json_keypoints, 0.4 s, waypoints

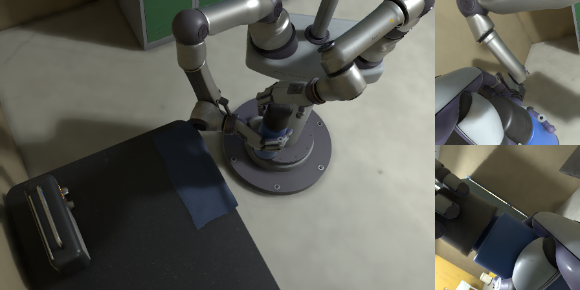R 411 -120 910, -40 91 10, 92 40 1, 33, tips 16 22 135, 25 77 136, 5 66 136, -14 73 132. L 416 -150 1008, 0 -1 -100, 23 97 -1, 84, tips 17 -1 137, 27 -101 138, 6 -102 138, -16 -102 134. Camera 1124 -341 2137, -45 2 -89, -9 99 7
{"right": {"points": [458.4, -229.3, 898.9, 386.6, -130.2, 910.2, 435.2, -109.2, 910.5], "thumb": [16.5, 22.4, 135.0], "index": [24.9, 77.3, 135.8], "middle": [5.5, 66.5, 135.7], "ring": [-13.8, 72.7, 132.1]}, "left": {"points": [415.7, -148.8, 1128.3, 427.5, -99.3, 1007.9, 403.8, -200.1, 1008.7], "thumb": [16.9, -1.3, 137.1], "index": [27.0, -100.8, 138.0], "middle": [5.5, -101.8, 137.8], "ring": [-16.4, -102.1, 134.0]}}

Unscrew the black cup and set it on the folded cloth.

{"right": {"points": [458.3, -229.8, 898.7, 394.0, -127.5, 910.7, 428.3, -112.7, 910.9], "thumb": [18.9, 52.6, 127.9], "index": [24.9, 64.5, 133.0], "middle": [5.5, 62.1, 134.1], "ring": [-13.9, 67.6, 130.8]}, "left": {"points": [420.1, -142.8, 1127.7, 458.8, -108.2, 1007.6, 380.6, -177.0, 1007.8], "thumb": [16.9, -0.6, 137.2], "index": [26.9, -101.0, 138.0], "middle": [5.5, -102.0, 137.8], "ring": [-16.6, -103.0, 133.9]}}
